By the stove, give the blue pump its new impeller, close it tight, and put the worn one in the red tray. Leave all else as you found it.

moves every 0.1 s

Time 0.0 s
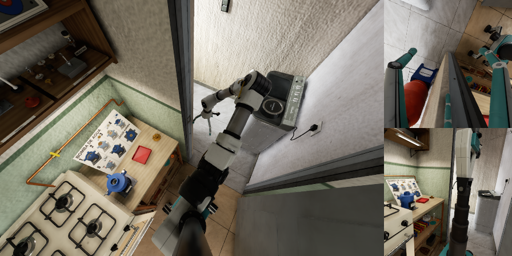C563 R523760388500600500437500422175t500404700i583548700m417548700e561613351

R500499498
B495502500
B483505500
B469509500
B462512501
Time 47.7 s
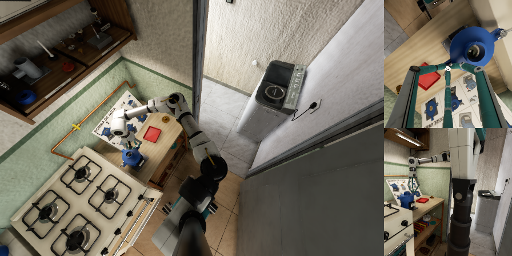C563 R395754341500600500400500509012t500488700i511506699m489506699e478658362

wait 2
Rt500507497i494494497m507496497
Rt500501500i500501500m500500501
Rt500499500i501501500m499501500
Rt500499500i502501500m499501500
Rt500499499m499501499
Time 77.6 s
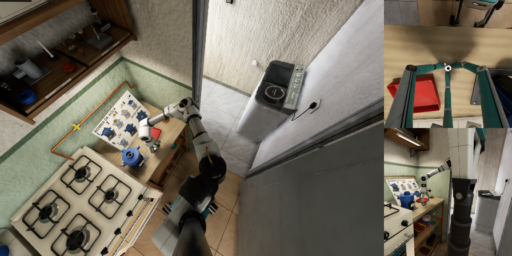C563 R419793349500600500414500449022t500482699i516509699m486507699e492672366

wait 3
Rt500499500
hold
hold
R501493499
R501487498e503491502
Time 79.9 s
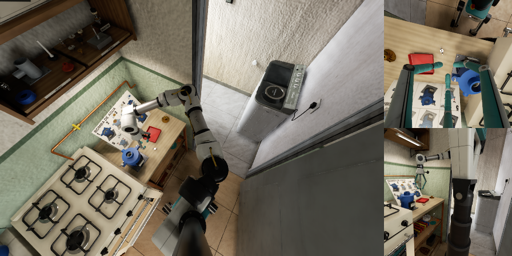C563 R410745341500600500427500432032t500477699i519511699m481511699e493648368

R462480463500479500500
R463485462500479500500e459494484
R465491462500479500500
R464495463500479500500
R464499463500479501500
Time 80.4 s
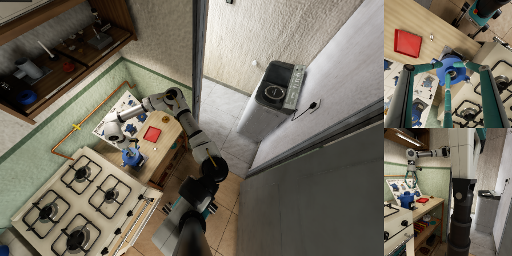C563 R395741327500600500450500413032t500477699i519511699m481511699e476647362

R463501464500479501500
R464503464500479501500
R465505465500479500500
R467506467500479500500
R473508472500479501500
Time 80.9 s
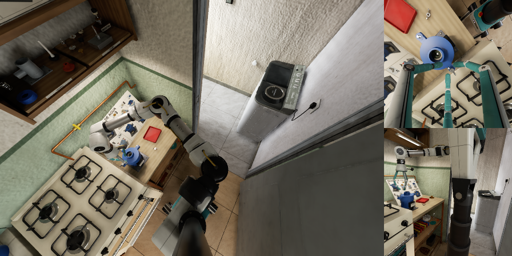C563 R380743313500600500479500402032t500477699i519511699m481511699e459650352

R480512477500479501500
R486515484500484501500
R491515490500489501500
R495511494
hold
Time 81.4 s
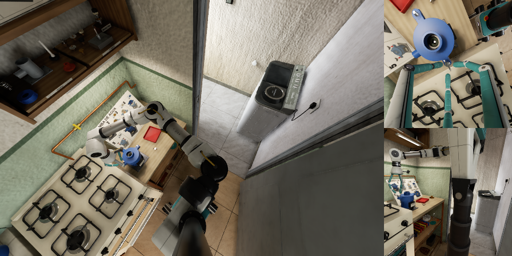C563 R375749308500600499497499400032t500477699i519511699m481511699e453654347

hold
hold
R500501499
R500504499
R500508499
R500510499
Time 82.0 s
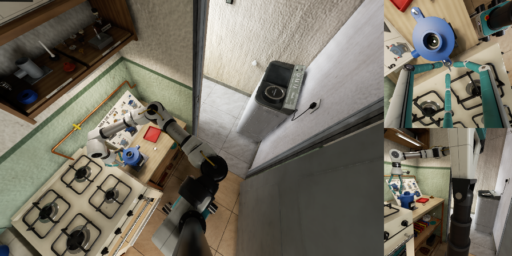C563 R375750308499600499498499400032t500477699i519511699m481511699e453655346

R500512499
R501513499
R501511499
R500508499
R500504499
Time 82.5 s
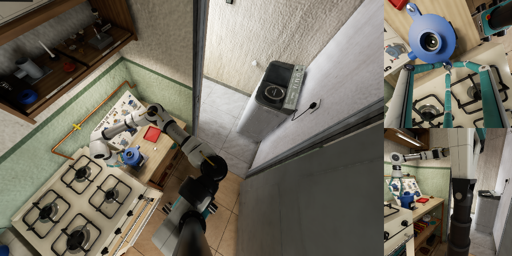C563 R375755308499600499497499400032t500477699i519511699m481511699e453658346

hold
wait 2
Rt500501500i499499500m502499500
Rt500503500i497498500m504498500
hold
Rt500503500i497498500m504498500
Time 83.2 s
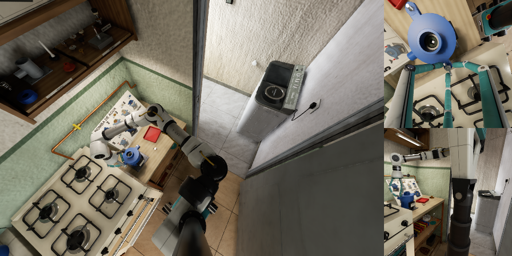C563 R375756309499600499498499400026t500480699i517510699m484509699e453658346

Rt500503500i497498500m504498500
Rt500503501i497498501
Rt500503501i497498501m504498501
Rt500504500i496498500m504498500
Rt500505500i495497500m501500500
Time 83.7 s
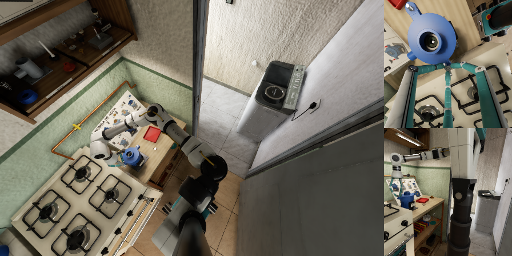C563 R375756309499600499497499400016t500485700i513507700m488506700e453658346

Rt500505500i499499500
Rt500502499i496498498m505497498
Rt500506497i490494496m512493496
Rt500508497i488493495m514492495
Rt500508497m512494495
Rt500508497i488494495
Rm512494495
Rt500509497i487493495
hold
Rm513494495
R500499498501492500500
R500499498501478500500
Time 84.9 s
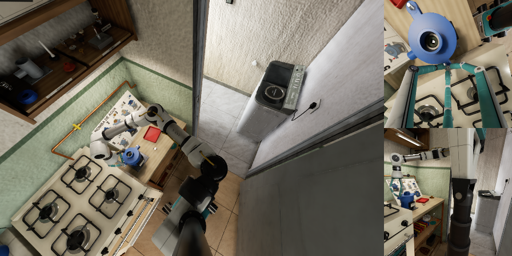C563 R375756308499600500502500400012t500487699i511506699m490505699e453658346

R501498498501465500500
R501498498500458500500
R501498499500455500500i488490495m514497495
R500498499500455500500i489489495m516498495
R500498499500454500500
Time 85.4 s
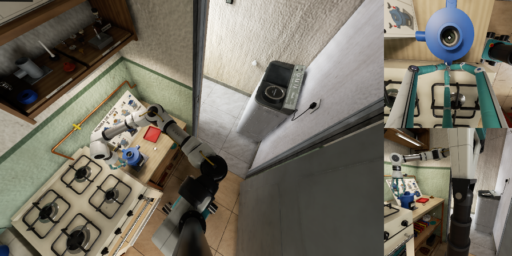C563 R375756308500600499558500419012t500487699i510508699m489503699e453659346

R500498499500454500500t500509497i489488494m517499495e499499499
R500498499500462500500i488487494
R500498499501476500500m518498495
Rt500509497i487487493m518497494
hold
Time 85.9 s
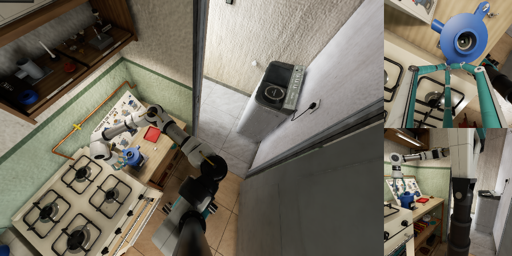C563 R375756308500600500586500448011t500488698i511507699m490505699e452659346

Rt500510497i486487493
hold
R501499499500497500500m518496494
R501498499500479500500
R501498499500459500500
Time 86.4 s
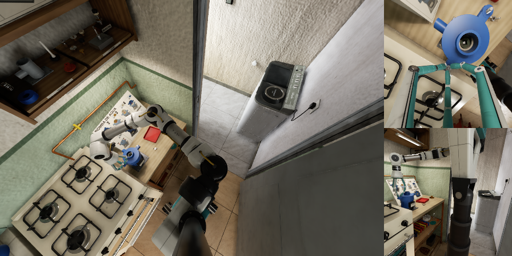C563 R375756308500600500591500459011t500488699i511507699m490505700e452659346

R501498499500443500500
R501499499500436500500m518497494
R501499499500434500500
R500498499500434500500
R500498499500434500500
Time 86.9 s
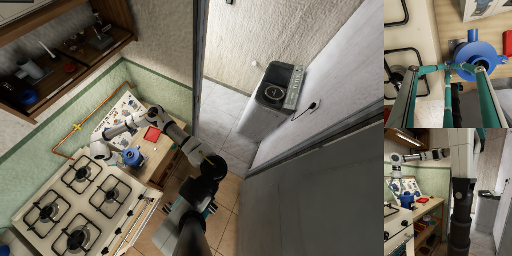C563 R375756308501600500589500546011t500488699i511507699m491505700e453660346

R500498499500434500500
R499498499500433501500
R499498499500433501500i485486493m519498493
R499498498500433500500
R499498498500434500500
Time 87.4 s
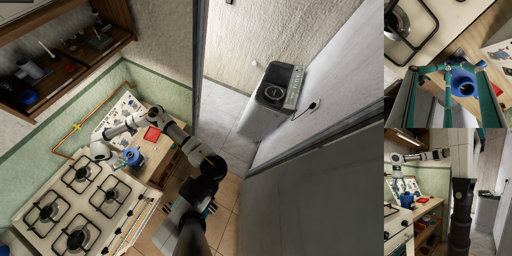C563 R376756308501600500514500599011t500488699i512506700m491506699e453661346

R498498497500434500500
R498498497500434500500
R499498497500433500500
R499498496499433500500
R499498496499433500500i484488493m518497494
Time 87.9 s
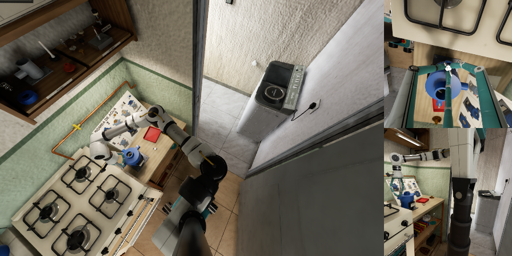C563 R376756309501600501427500569011t500488699i512506700m491506699e453661346

R499498496499434500500e499499500
R499498496500434500500
R500499496500437500500
R500498495500454500500
hold
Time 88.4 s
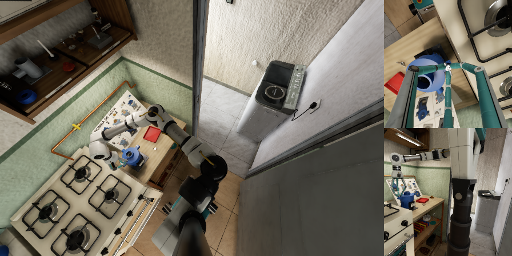C563 R375755309500600501400500493011t500488699i512506700m491506700e453660346

R500499495499490500500
hold
Rt500509497i484489492m517496493
R500499496500500500500
Rt500505499i492494497m509498497
Rt500501500i500500501m500500501
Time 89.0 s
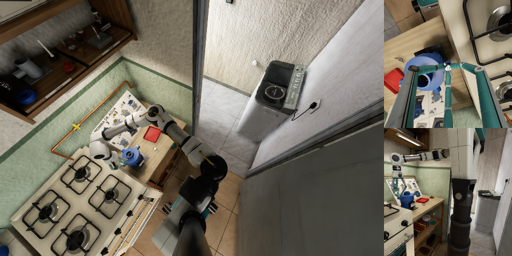C563 R375755309500600501401500488012t500487699i512506699m491506699e453660346

Rt500499500i501500501m499501501
Rt500499500i501501500m499501500
R500499496t500498499i502501499m499502499
Rt500498499i503501499m499502499
Rt500491500i507504500m492506499
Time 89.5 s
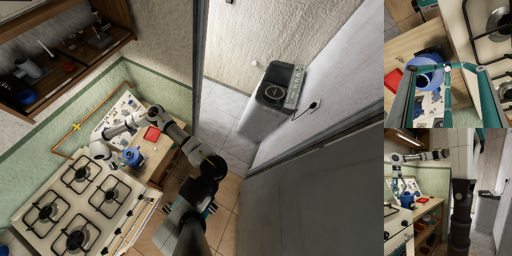C563 R375755308500600500401500488020t500484698i515508699m486507700e453660346

Rt500490501i505503500m491507500
Rm492506500
Rt500500501m498501500
R501496499500501500500i500501500m501499500
R501491499500503500500m502498500
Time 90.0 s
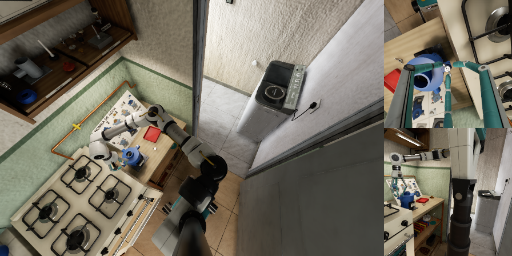C563 R375755308500600500401500489034t500477700i519511699m479512699e453660346

R500485500500505500500m502499500
R500483500500506500500m501499500
R500485500500517500500
R501491499500536500500
R501495499500554500500
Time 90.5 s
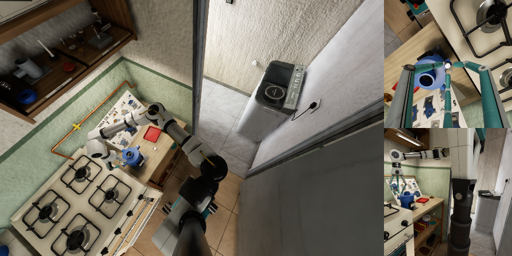C563 R376749309500600500401500515032t500477700i519511699m480511699e453657347

R500497499500564500500
R500498499500567500500
R500498498500569500500
R500499498500569500500e497496498
R500499498500569500500
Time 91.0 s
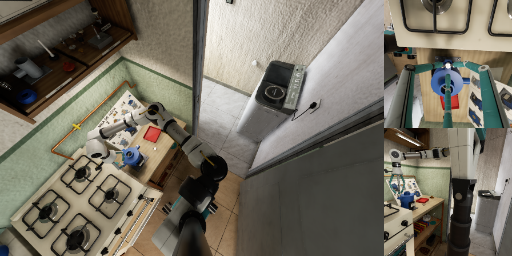C563 R376749308500600500456500590032t500477700i519511699m480511699e453656347

R500499499500569500500
R500499498500569500500
R500499499500569500500
R500499499500569500500
R501499499500569500500
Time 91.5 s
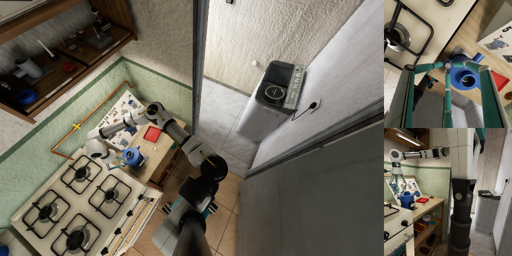C563 R375749308500600500551500586032t500477700i519511699m480511699e453655346

R501499499500569500500
R501499499500569500500
R500499499500569500500
R500499499500569500500
R500499498500569499500e498496498
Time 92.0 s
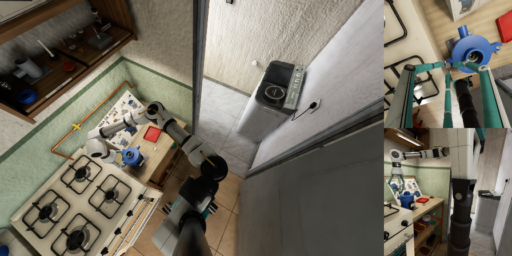C563 R375749308500600499600500505032t500477700i519511699m480511699e453655347

R500499498500569499500
R500498498500569500500
R500499498500569500500
R501498499500569500500
R501498499500569500500
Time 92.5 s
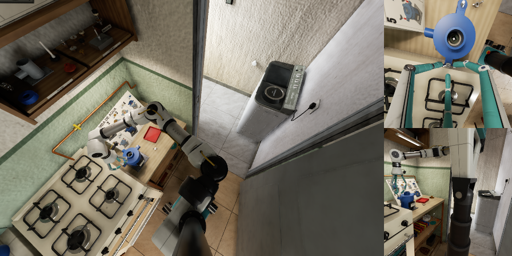C563 R375750309499600499559500419032t500477700i519511699m480511699e453655346

R501498499500569500500
R500499499500569499500
R500499499500569499500e497495498
R500499498500560499500
R500499498501542500500
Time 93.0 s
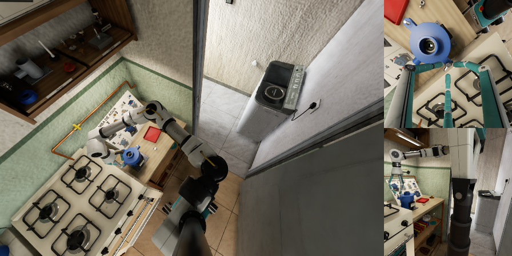C563 R375749309500600500469500405032t500477700i519511699m480511699e453652346

R501502498500524500500
R501507498
R501513498500504500500
R500515498
R500513498
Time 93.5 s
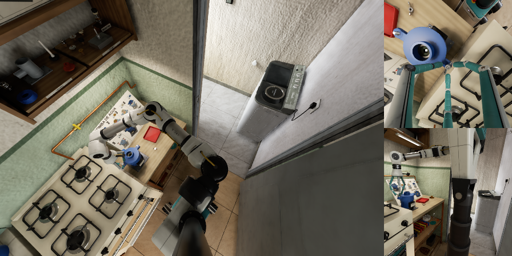C563 R375753309500600500456500410032t500477700i519511699m480511699e452653346

R501508498
hold
hold
hold
Rt500504499i498498500m502499500
Rt500506499i496497500m504498500
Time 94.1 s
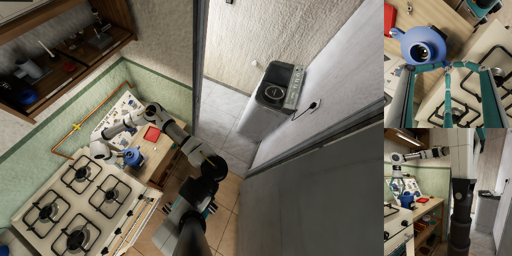C563 R375755309500600500456500410031t500478700i519511699m481511699e452654345

Rt500506500m504498500
Rt500504500i496498500m504498500
Rt500504500i496498500m504498500
Rt500505500i496498500m504498500
Ri496498500m504498500
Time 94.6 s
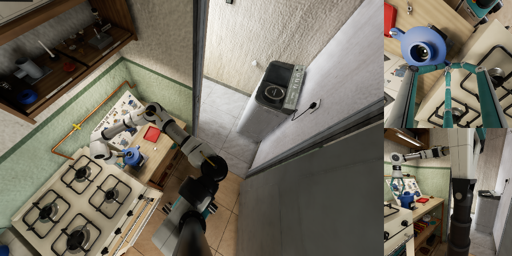C563 R375755309500600500456500410016t500486699i512507699m487508699e452654345

Rt500499500i496497500m504497500
Rt500502499i499499499m502498499
Rt500507498i493496497m507495497
Rt500513496i488493495m512493495
Rt500514495i485491494m515491494
hold
Rm515490494
Rt500510497i489492495m513492495
R500499498500488500500t500508498i491493497m510493496
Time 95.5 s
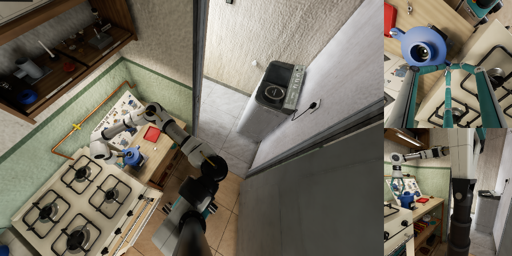C563 R375755309500600500456500410012t500488699i510506699m489507699e452654345

R500499498500466500500i491493496
R500499498500446500500t500509497
R500499499500435500500i492493497m511495496
R499499499500431500500
R499499498500429500500i493492497
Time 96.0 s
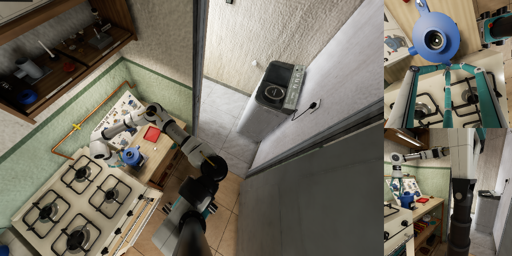C563 R375755309500600500523500403012t500488699i509507699m488507699e452656346

R500499498500429501500
R500499498500429501500i491490496m511493496
R500500498500429500500t500511496i490490495m512493495
R499500498500429500500t500512496i488489494m514492494
R499500498500429500500t500513496i487489494m515492494e499501499
